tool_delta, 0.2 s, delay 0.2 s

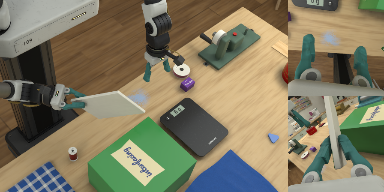R -108 945 688, 98 -4 -18, -17 20 -97, 8. L 131 919 802, 10 99 -14, -81 0 -58, 72. Camera 1149, 8 79 61, 100 -9 0

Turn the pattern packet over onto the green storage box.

R508545544500500581492 L500500500500500500500
